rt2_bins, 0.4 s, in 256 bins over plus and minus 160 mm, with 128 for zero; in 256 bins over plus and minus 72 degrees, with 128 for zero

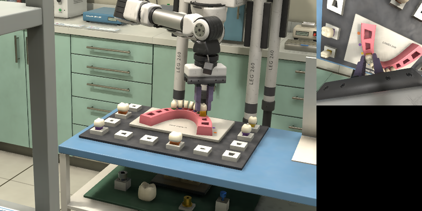R 699 193 76, 0 0 -100, 65 -76 0, 20. Camera 2031 738 554, -84 -44 -32, -47 88 3

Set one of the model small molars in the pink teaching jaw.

0 128 128 119 128 128 128 221
